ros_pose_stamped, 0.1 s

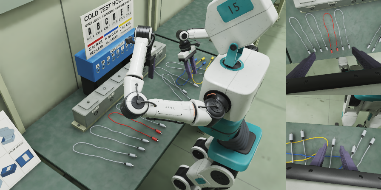R 335 -277 79, -42 4 -91, 9 100 0, 45. L 388 208 314, 0 0 -100, 0 -100 0, 128. Base. Camera -123 986 1103, 40 -61 -68, -83 -56 1
right_pose: {position: {x: 0.3354, y: -0.2773, z: 0.0792}, orientation: {x: -0.043, y: -0.975, z: -0.010, w: 0.216}}
right_gripper: {position: 0.0448}
left_pose: {position: {x: 0.3885, y: 0.2077, z: 0.3136}, orientation: {x: 1.000, y: 0.001, z: 0.000, w: 0.000}}
left_gripper: {position: 0.1280}
base: {forward: 0.0000, left: 0.0000, turn_left: 0.000}

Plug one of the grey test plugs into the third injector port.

right_pose: {position: {x: 0.3324, y: -0.2765, z: 0.0732}, orientation: {x: -0.047, y: -0.975, z: -0.011, w: 0.216}}
right_gripper: {position: 0.0338}
